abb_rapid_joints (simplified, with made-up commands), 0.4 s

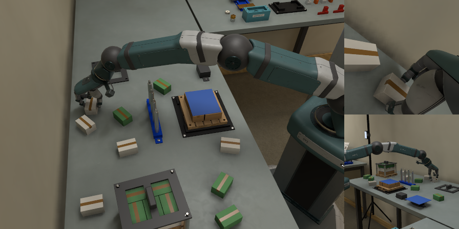R joints 54 68 40 35 -11, 532 -635 24, -8 -9 -99, 71 -71 0, 21, tips 15 21 124, 15 71 126, 7 43 68. Torso joints 524. Base. Camera 827 124 769, -46 -51 -72, -74 67 -1
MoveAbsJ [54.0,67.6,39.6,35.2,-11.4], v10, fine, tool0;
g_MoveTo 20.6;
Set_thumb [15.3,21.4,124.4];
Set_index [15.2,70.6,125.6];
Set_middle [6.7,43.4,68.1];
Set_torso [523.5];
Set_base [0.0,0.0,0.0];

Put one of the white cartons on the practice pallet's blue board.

MoveAbsJ [54.3,63.7,40.1,40.6,-7.5], v150, fine, tool0;
g_MoveTo 6.0;
Set_thumb [16.2,33.2,122.3];
Set_index [16.5,59.1,123.4];
Set_middle [6.7,43.4,64.2];
